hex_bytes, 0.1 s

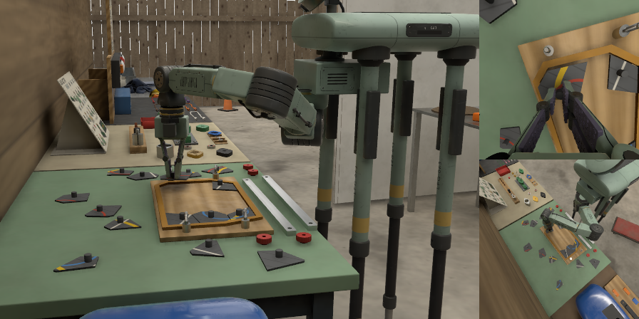R -178 366 1450, 0 100 0, 100 0 -5, 11. Base. Camera 428, 0 22 97, 100 0 0

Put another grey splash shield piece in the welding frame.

7FD800807800800800FF8800800800
